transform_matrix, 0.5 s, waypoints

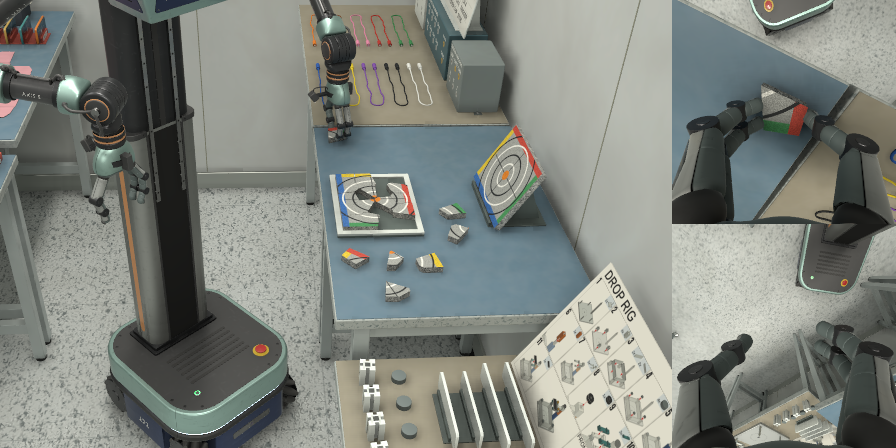R 235 -320 165, 0 2 -100, -19 98 2, 70, tips 0 -44 146, 12 43 147, -12 43 147. L 149 404 22, 2 0 -100, -93 36 -2, 42, tips 0 30 145, 12 -30 146, -12 -29 146. Base. Camera 1447 -1023 1111, -54 60 -59, 73 69 4
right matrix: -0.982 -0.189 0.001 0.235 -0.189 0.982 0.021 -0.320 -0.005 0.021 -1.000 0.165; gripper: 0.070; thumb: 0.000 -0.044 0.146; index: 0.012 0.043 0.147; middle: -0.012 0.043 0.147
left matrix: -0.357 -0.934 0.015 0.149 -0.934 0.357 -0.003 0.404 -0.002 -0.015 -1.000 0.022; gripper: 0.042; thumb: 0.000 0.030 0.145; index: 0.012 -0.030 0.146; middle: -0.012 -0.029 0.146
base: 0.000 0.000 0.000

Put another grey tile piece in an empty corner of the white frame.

right matrix: -0.982 -0.190 0.000 0.236 -0.189 0.982 0.021 -0.321 -0.004 0.021 -1.000 0.164; gripper: 0.071
left matrix: -0.357 -0.934 0.015 0.161 -0.934 0.357 -0.004 0.398 -0.002 -0.016 -1.000 0.051; gripper: 0.027; thumb: 0.000 0.020 0.143; index: 0.012 -0.021 0.145; middle: -0.012 -0.021 0.145
